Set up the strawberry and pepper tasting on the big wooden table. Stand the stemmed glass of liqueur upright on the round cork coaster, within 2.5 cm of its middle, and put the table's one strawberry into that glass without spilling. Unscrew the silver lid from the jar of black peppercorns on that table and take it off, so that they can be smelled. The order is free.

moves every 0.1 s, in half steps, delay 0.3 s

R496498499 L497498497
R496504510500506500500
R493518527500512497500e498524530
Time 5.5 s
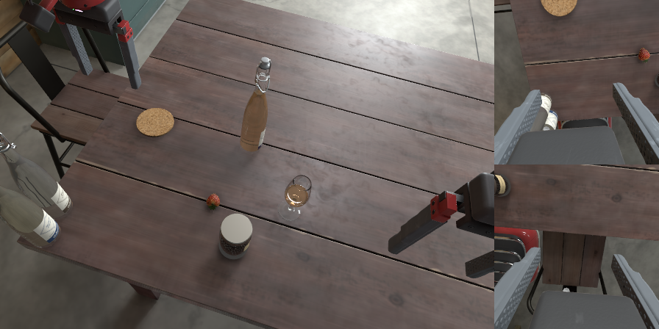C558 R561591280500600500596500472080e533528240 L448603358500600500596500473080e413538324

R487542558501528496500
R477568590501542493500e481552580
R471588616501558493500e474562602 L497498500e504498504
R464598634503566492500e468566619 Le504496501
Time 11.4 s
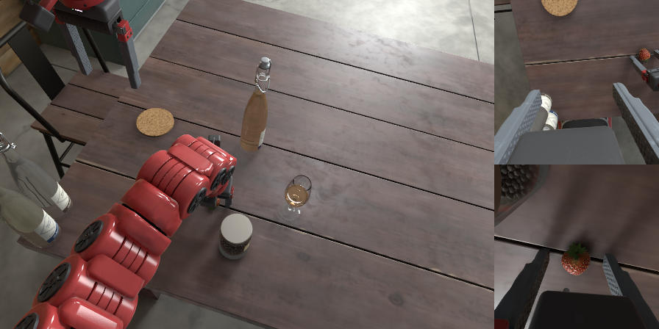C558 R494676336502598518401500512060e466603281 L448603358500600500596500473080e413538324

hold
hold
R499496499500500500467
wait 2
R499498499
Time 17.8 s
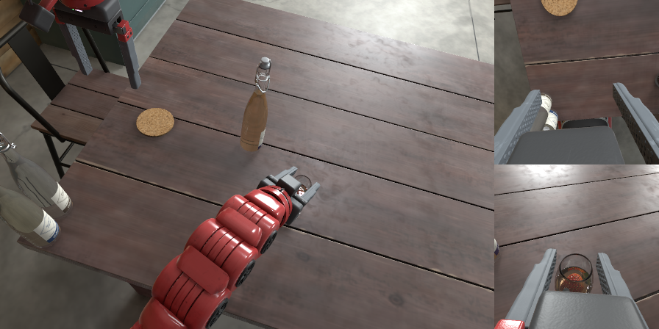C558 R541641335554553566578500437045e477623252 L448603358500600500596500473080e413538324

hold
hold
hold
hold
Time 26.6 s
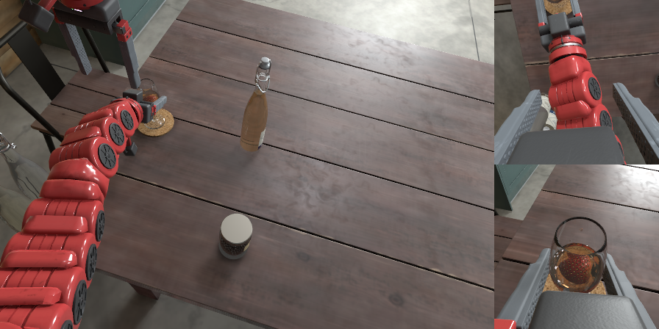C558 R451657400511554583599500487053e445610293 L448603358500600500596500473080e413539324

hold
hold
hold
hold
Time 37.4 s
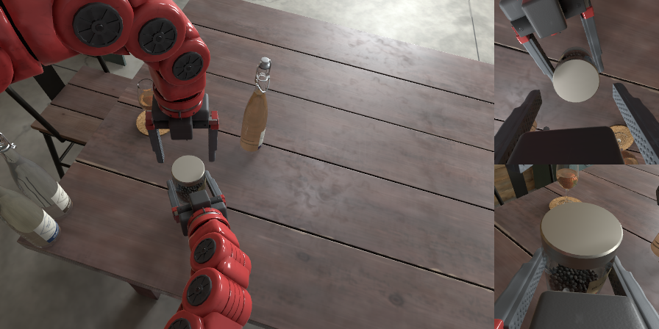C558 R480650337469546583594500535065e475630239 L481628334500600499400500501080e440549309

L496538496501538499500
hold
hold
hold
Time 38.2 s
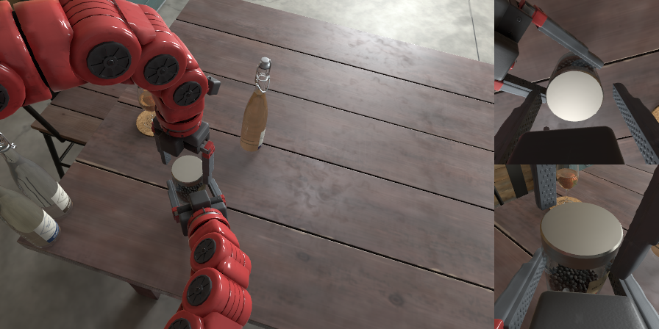C558 R480650337469546583594500535065e475630239 L481637334500600500410500544080e440555309

L496496499500500500460
L496496499500500500460
L496498499500500500460
L497498497500500500460
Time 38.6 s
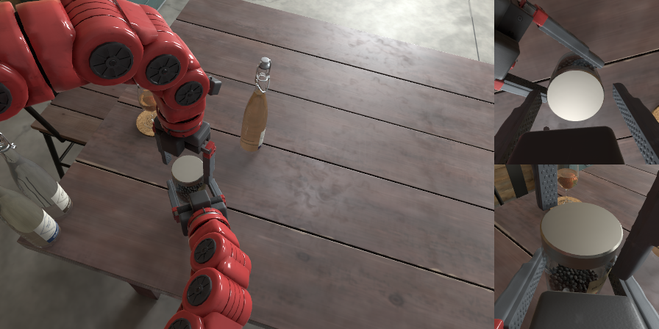C558 R480650337469546583594500535065e475630239 L481637334500600500410500544080e440555309

L494498500500500500460
L494498500500500500490
L496496499500496500490
L496496499500478500490
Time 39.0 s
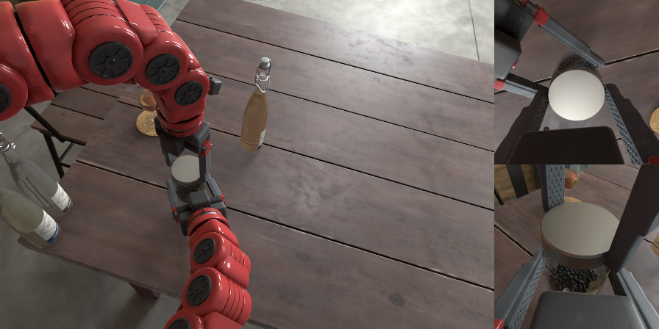C558 R480650337469546583594500535065e475630239 L481637334500600500410500544064e440555309

L496496499500454500500
L496496499500414500500
Re492502497 L496498499500378500500e506490503
L496498499500354500500
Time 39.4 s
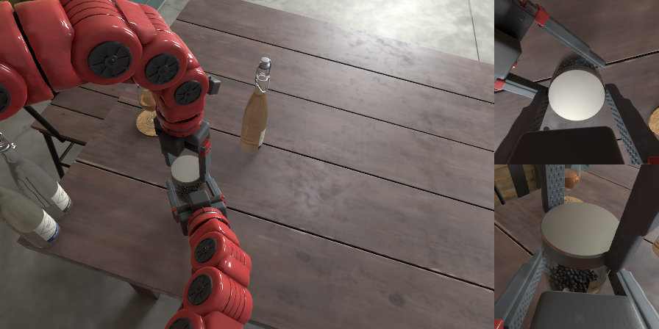C558 R480650337467546582593500538065e476630240 L481637334500600500408500538064e440555309

L496496499500346500500
L496496499500346500500
Re499500501 L494494500499348501500e507488501
L494496500499350501500e506498503
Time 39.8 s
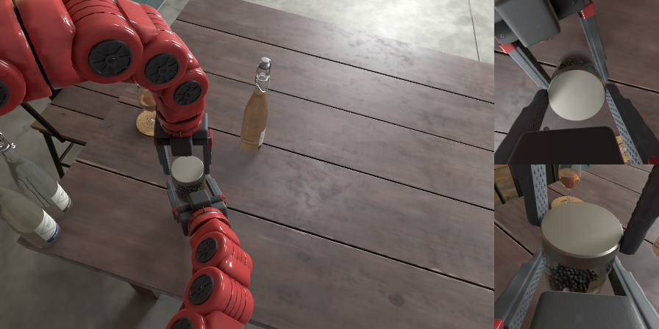C558 R480650337468546583593500536065e475630239 L481637334501600500404500472064e440552309

Re503498503 L496496499499350501500e500510503
L496496499501348501500
Re503508503 L496498499501346501500e500504500
L496494499500346500500e500504500
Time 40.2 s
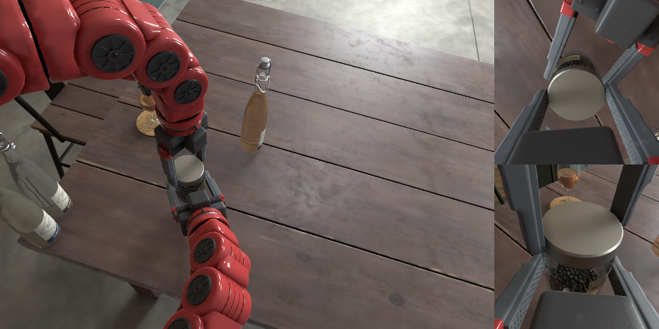C558 R480650337468546583593500536065e475629239 L481637334500600499453500412064e441550309

L496496499500348500500e499506501
L496496499500350500500e499508501
L496496499500352500500
Re501498501 L496496499500352500500e501506501
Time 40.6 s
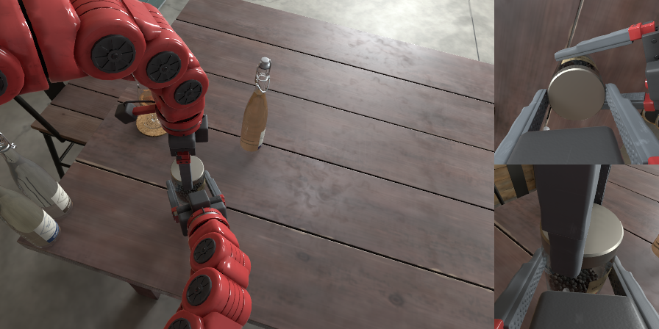C558 R480650337468546583593500536065e475630239 L481636334501600500532500405064e441550309

L496496499500352500500e503502500
L496496499500350500500e499508501
Re503502503 L496496499500350500500e499510501
L496496499500350500500
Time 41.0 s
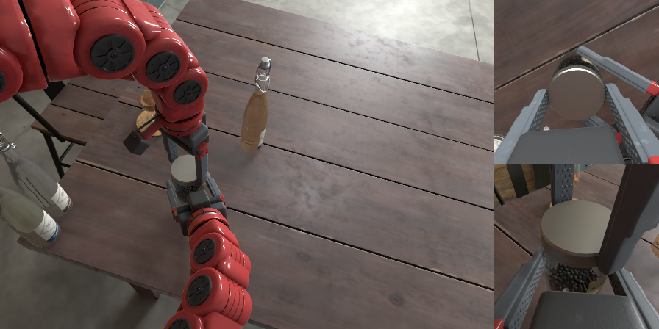C558 R480650337468545583593500536065e475630239 L481636334500600500590500455064e441550309

L496496499500348500500e501502501
L496496499500346500500e503504500
L496496499500344500500e503506500
L496496499500344500500
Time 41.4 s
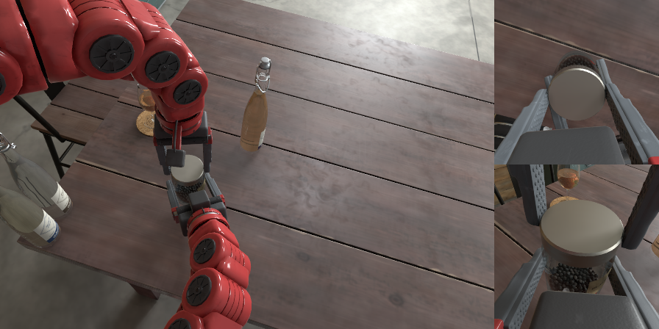C558 R480650337468545583593500536065e475630239 L481636334500600500595500533064e441549309

L496494499500344500500
L496492499500344500500
L496488499500344500500
L497490497501362501500
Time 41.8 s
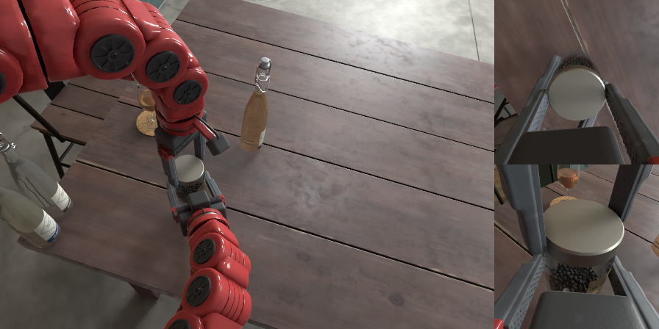C558 R480650337469546583594500535065e475631239 L481636334500600500540500592064e442548308

L497488497501400501500
L496492499501436501500
L497492500500458500500
L499492504500466500500e510496501
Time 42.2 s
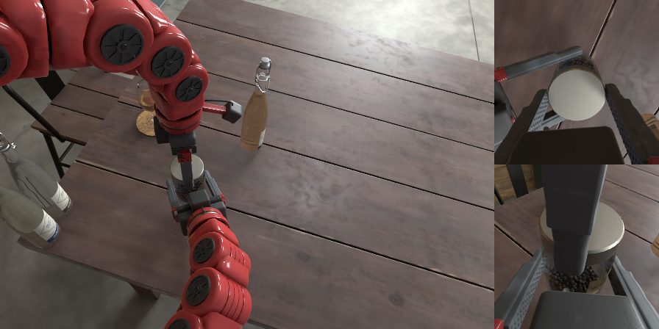C558 R480650337468546583593499536065e476631239 L481635334500600500468500595064e446542307

L497492503500472500500e520490494
L496494499501480501500e521490490
L496500496501488501500
hold
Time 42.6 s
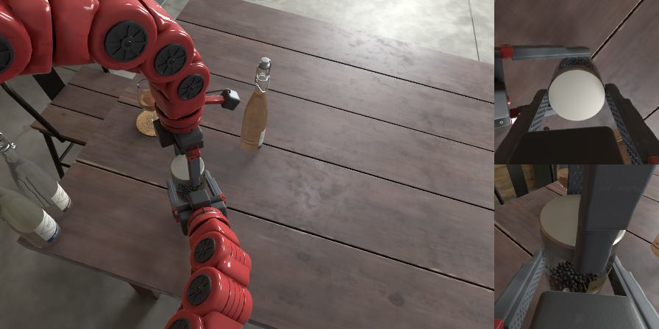C558 R480649337469546583594500535065e475630239 L481634334500600500449501586064e447540307

R497496497 L494498497
hold
L496498499500500500500
hold
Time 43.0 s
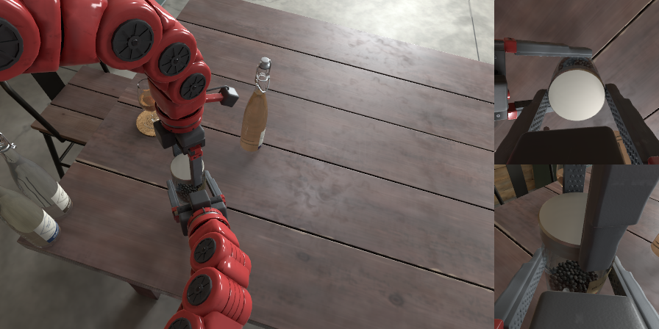C558 R480650337469546583594500535065e475630239 L481635334500600500444500583064e449539306

L496488499
R500496497 L496468499
R514498489 L489450508
R541504473 L474446522497502500500
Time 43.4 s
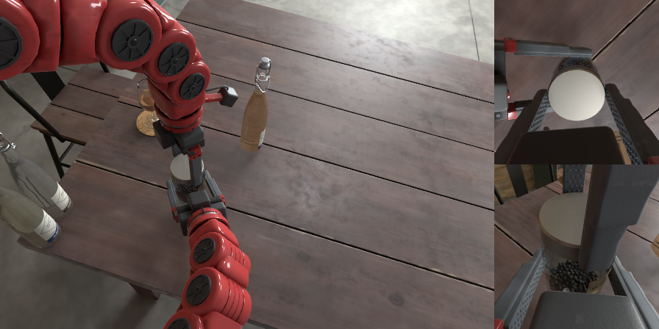C558 R480650337469546583594500535065e475630239 L481635334500600500444500583064e449538306

R572510454 L454472536494504503500
R597518433500502500500 L432526545491506503500
R597524424 L422582538491508503500
R571524430 L428628518496508501500
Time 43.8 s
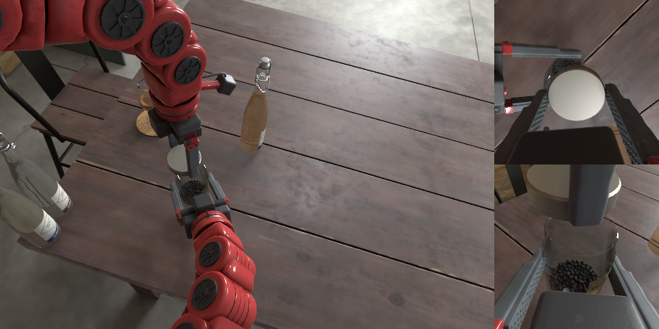C558 R485650334469545584594500535065e478630237 L478628336500600499445501583064e447533307

R547524437500502500500 L434654501501508499500
R537526438500502500500 L438670500506510497500
R539536439500502500500 L445664507510508496500
R537548449500502500500 L456654512
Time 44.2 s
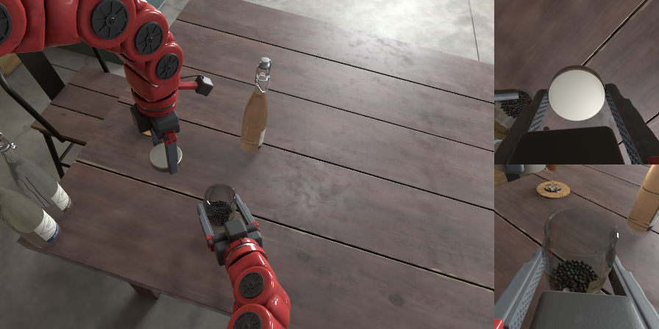C558 R498654324470545584594500534065e485630230 L467644341498600495448503585064e441545314

R530558465 L473628515509504494500
R517554480 L484596510
R507542490 L491564503
L497532500
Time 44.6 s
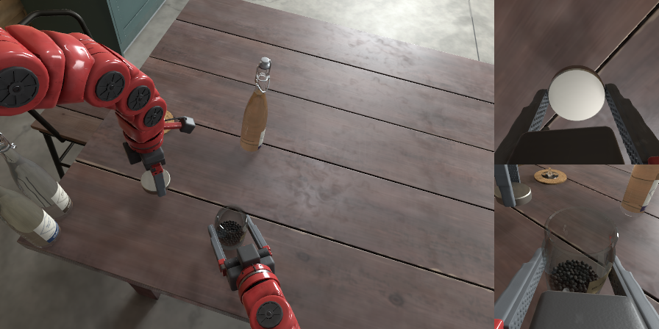C558 R504661316470545584594501533065e487632225 L460668342498600498451501587064e438566315

hold
hold
hold
R499498499
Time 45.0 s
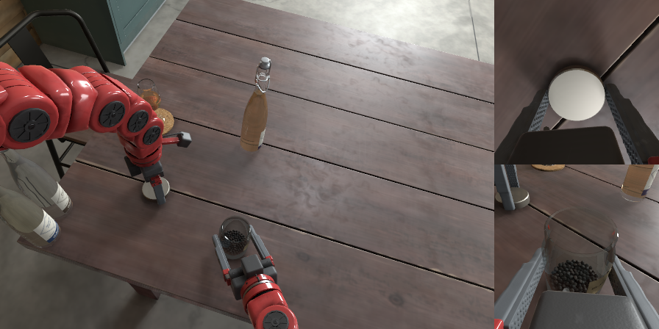C558 R505667314470545584594500533065e487633224 L459676343500600500452500587064e436574314

hold
R499498499500500500515 L499500499500500500517
R499500499
hold
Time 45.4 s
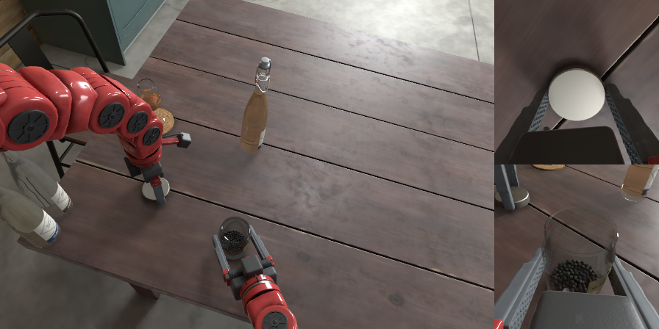C558 R505667314470545584594500533065e487633224 L459676343500600500452500588064e436574314

hold
R499496499
R502488487 L500488497
R509480469 L500476497
